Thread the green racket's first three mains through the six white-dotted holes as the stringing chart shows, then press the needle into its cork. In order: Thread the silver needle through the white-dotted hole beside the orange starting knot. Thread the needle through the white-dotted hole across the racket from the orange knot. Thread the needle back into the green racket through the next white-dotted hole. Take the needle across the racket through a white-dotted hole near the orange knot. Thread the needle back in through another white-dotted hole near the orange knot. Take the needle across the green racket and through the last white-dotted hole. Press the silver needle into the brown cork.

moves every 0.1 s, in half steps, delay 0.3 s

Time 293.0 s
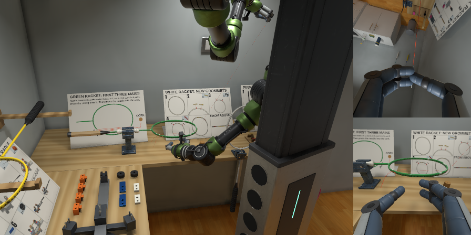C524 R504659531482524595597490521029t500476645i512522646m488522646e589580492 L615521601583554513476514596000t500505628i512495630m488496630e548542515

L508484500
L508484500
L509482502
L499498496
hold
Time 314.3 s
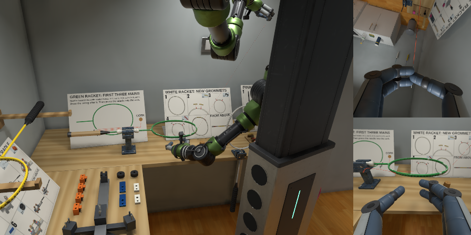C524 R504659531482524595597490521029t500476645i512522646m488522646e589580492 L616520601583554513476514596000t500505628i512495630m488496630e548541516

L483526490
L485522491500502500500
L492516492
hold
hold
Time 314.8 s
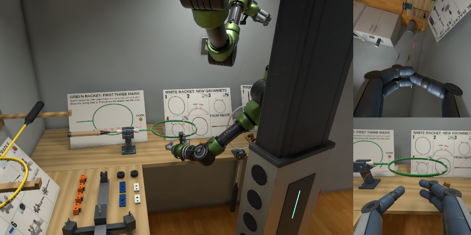C524 R504659531482524595597490521029t500476645i512522646m488522646e589580492 L612526599583554513476513596000t500505628i512495630m488496630e546546513

hold
hold
hold
hold
hold
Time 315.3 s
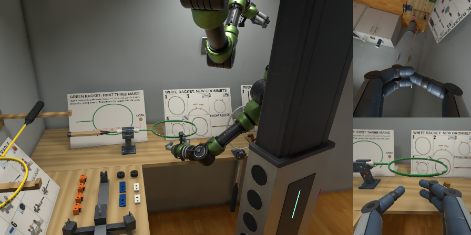C524 R504659531482524595597490521029t500476645i512522646m488522646e589580492 L611528599583554512477514596000t500505628i512495630m488496630e545548512

hold
hold
hold
hold
hold
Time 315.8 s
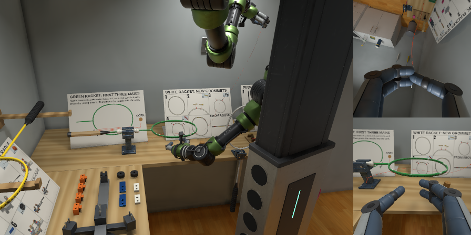C524 R504659531482524595597490521029t500476645i512522646m488522646e589580492 L611528599583554512477514596000t500505628i512495630m488496630e545548512

hold
hold
hold
hold
hold
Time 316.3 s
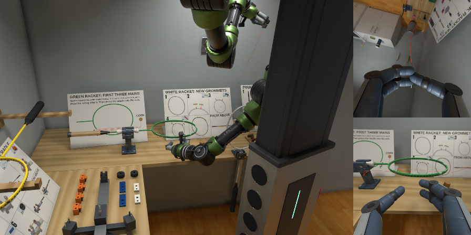C524 R504659531482524595597490521029t500476645i512522646m488522646e589580492 L611528599583554512477514596000t500505628i512495630m488496630e545548512

hold
hold
hold
hold
hold
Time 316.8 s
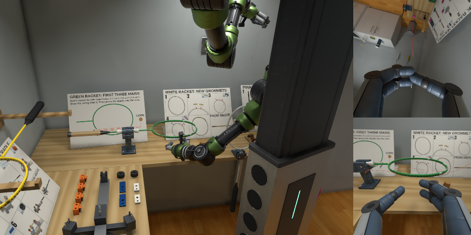C524 R504659531482524595597490521029t500476645i512522646m488522646e589580492 L611528599583554512477514596000t500505628i512495630m488496630e545548512

hold
hold
hold
hold
hold
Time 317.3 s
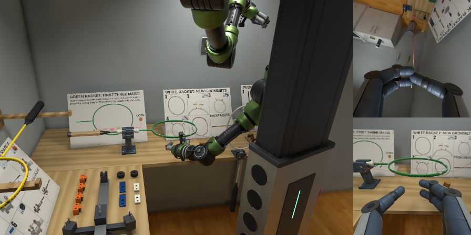C524 R504659531482524595597490521029t500476645i512522646m488522646e589580492 L611528599583554512477514596000t500505628i512495630m488496630e545548512

hold
hold
hold
hold
hold
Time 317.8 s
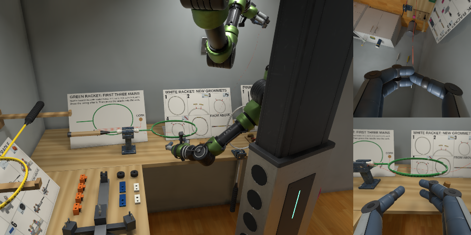C524 R504659531482524595597490521029t500476645i512522646m488522646e589580492 L611528599583554512477514596000t500505628i512495630m488496630e545548512

hold
hold
hold
hold
hold
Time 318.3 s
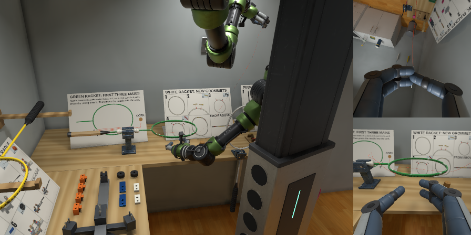C524 R504659531482524595597490521029t500476645i512522646m488522646e589580492 L611528599583554512477514596000t500505628i512495630m488496630e545548512

hold
hold
hold
hold
hold
hold
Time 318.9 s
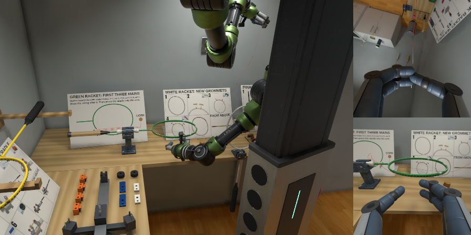C524 R504659531482524595597490521029t500476645i512522646m488522646e589580492 L611528599583554512477514596000t500505628i512495630m488496630e545548512

hold
hold
hold
hold
hold
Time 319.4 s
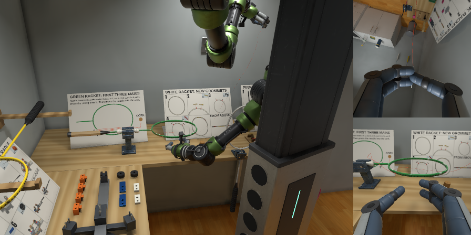C524 R504659531482524595597490521029t500476645i512522646m488522646e589580492 L611528599583554512477514596000t500505628i512495630m488496630e545548512

hold
hold
hold
hold
hold
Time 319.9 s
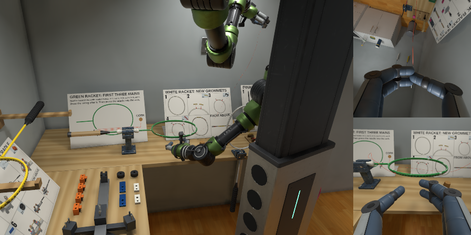C524 R504659531482524595597490521029t500476645i512522646m488522646e589580492 L611528599583554512477514596000t500505628i512495630m488496630e545548512

hold
hold
hold
hold
hold
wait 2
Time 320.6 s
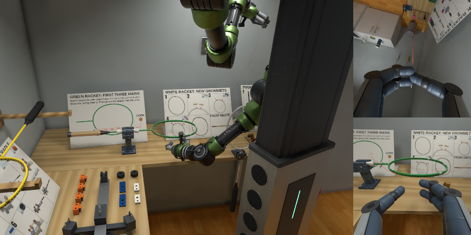C524 R504659531482524595597490521029t500476645i512522646m488522646e589580492 L611528599583554512477514596000t500505628i512495630m488496630e545548512

hold
hold
hold
hold
hold
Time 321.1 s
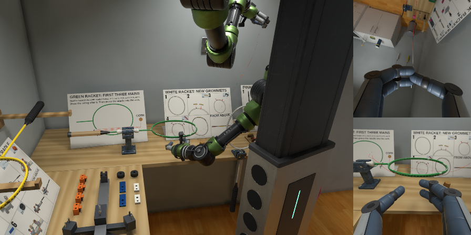C524 R504659531482524595597490521029t500476645i512522646m488522646e589580492 L611528599583554512477514596000t500505628i512495630m488496630e545548512

hold
hold
hold
hold
hold
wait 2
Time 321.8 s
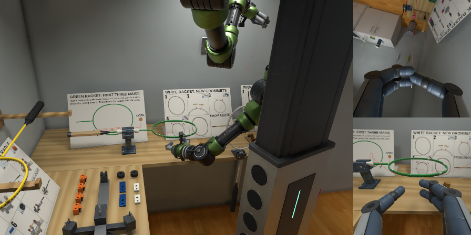C524 R504659531482524595597490521029t500476645i512522646m488522646e589580492 L611528599583554512477514596000t500505628i512495630m488496630e545548512

hold
hold
hold
hold
hold
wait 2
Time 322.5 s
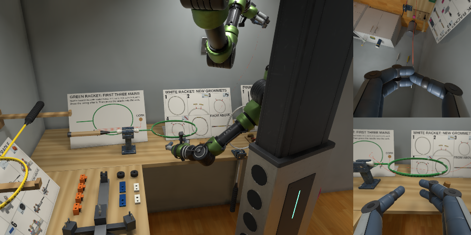C524 R504659531482524595597490521029t500476645i512522646m488522646e589580492 L611528599583554512477514596000t500505628i512495630m488496630e545548512

hold
hold
hold
hold
hold
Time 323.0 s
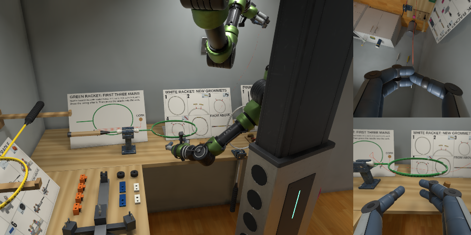C524 R504659531482524595597490521029t500476645i512522646m488522646e589580492 L611528599583554512477514596000t500505628i512495630m488496630e545548512

hold
hold
hold
hold
hold
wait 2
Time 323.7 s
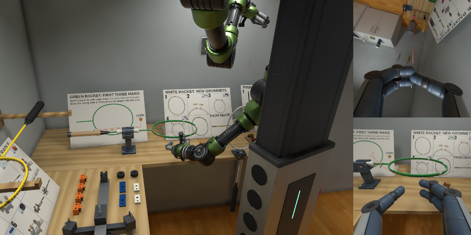C524 R504659531482524595597490521029t500476645i512522646m488522646e589580492 L611528599583554512477514596000t500505628i512495630m488496630e545548512

hold
hold
hold
hold
hold
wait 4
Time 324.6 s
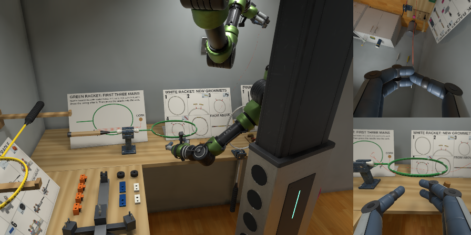C524 R504659531482524595597490521029t500476645i512522646m488522646e589580492 L611528599583554512477514596000t500505628i512495630m488496630e545548512

hold
hold
hold
hold
hold
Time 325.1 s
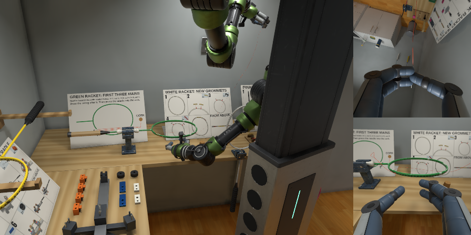C524 R504659531482524595597490521029t500476645i512522646m488522646e589580492 L611528599583554512477514596000t500505628i512495630m488496630e545548512

hold
hold
hold
hold
hold
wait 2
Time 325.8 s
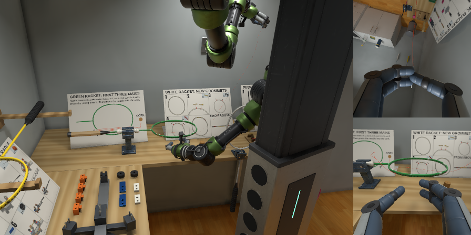C524 R504659531482524595597490521029t500476645i512522646m488522646e589580492 L611528599583554512477514596000t500505628i512495630m488496630e545548512

hold
hold
hold
hold
hold
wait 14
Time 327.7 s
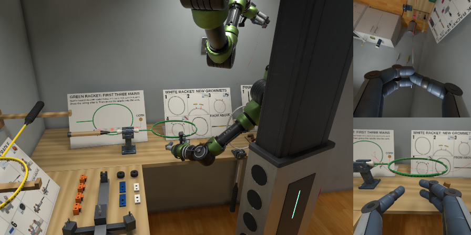C524 R504659531482524595597490521029t500476645i512522646m488522646e589580492 L611528599583554512477514596000t500505628i512495630m488496630e545548512

hold
hold
hold
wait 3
L487492489
L474486478499502498500
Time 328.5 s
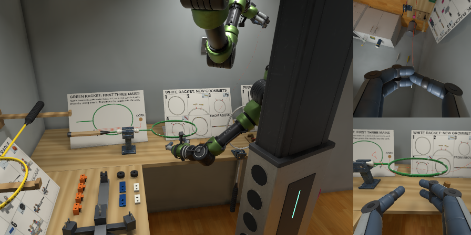C524 R504659531482524595597490521029t500476645i512522646m488522646e589580492 L611528599583554512477514596000t500505628i512495630m488496630e545548512

L452476465498504494500
L436470453498506492500
L423466443499508490500
L419464436499510490500
L417464435499510490500
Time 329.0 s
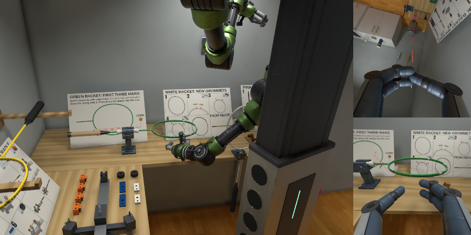C524 R504659531482524595597490521029t500476645i512522646m488522646e589580492 L607526596584553511478514597000t500505628i512495630m488496630e543549512

L417464437499510490500
L412464438499510490500
L407464437497512490500
L402466433497514488500
L400472425496514486500
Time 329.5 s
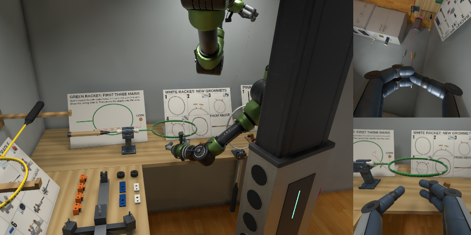C524 R504659531482524595597490521029t500476645i512522646m488522646e589580492 L591519584588547507484516598000t500505628i512495630m488496630e534554510

L398484417496514486500
L398500409497514488500
L401522404494514491500
L405540403492514494500
L414558407493512496500
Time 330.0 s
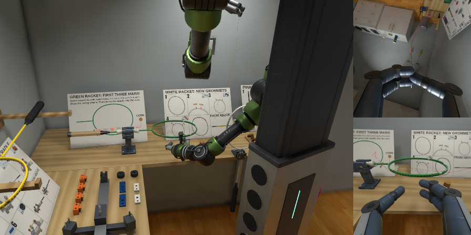C524 R504659531482524595597490521029t500476645i512522646m488522646e589580492 L572514571592540499493518598000t500505628i512495630m488496630e522559507

L421572411493512496500
L431588419491512496500
L442602428489512497500
L453614440479508497500
L465624451470504497500
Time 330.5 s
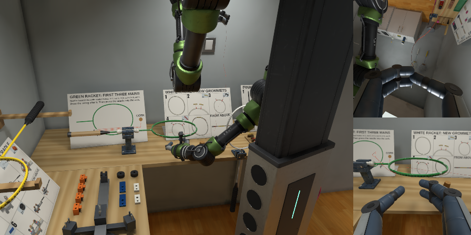C524 R504659531482524595597489521029t500476645i512522646m488522646e589580492 L554523553593536490501522598000t500505628i512495630m488496630e511568495

L478632462463500499500
L489636472461498500500
L496636478461496502500
L498634484464496503500
L498632486464496503500
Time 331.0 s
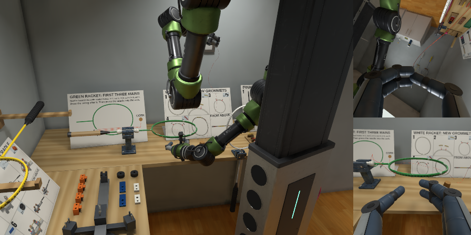C524 R504659531482524595597489521029t500476645i512522646m488522646e589580492 L546546542593531482505538592000t500505628i512495630m488496630e510578476

L497630490464496503500
L497622490467486509500
L498608492471476516500
L500592494477464524500
L501576496483454529500
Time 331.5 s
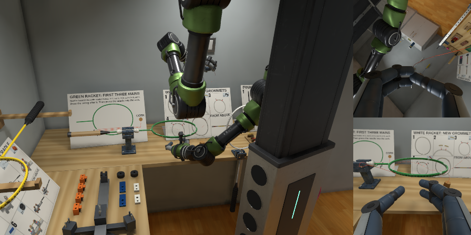C524 R504659531482524595597489521029t500476645i512522646m488522646e589580492 L545571540594527477503560580000t500505628i512495630m488496630e512581464

L501566498486448535500
L501562498487446537500
L501562498487446537500
L501562498487446537500
L502562499489446536500
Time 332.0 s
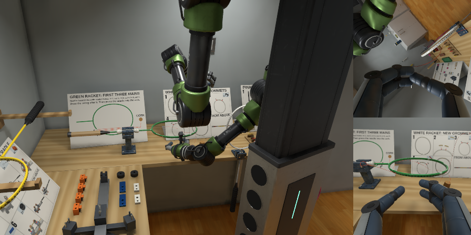C524 R504659531482524595597489521029t500476645i512522646m488522646e589580492 L545589540592540497473569567000t500505628i512495630m488496630e516584453

L502560499489446538500
L500560500489446538500
L499558498487446538500
L499556498487446537500
L501554498487446537500
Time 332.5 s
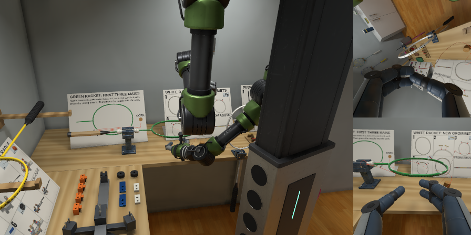C524 R504659531482524595597489521029t500476645i512522646m488522646e589580492 L545602540576561523436563544000t500505628i512495630m488496630e518584440

L502550499489446538500
L502548501489446538500
L502546506489446538500
L502542506489448536500
L501530504492462527500
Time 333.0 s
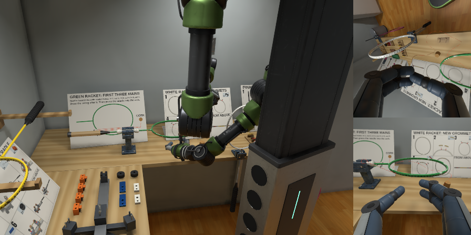C524 R504659531482524595597489521029t500476645i512522646m488522646e589580492 L544612541550578538414548515000t500505628i512495630m488496630e517584436

L502516501496478516500
hold
hold
hold
hold
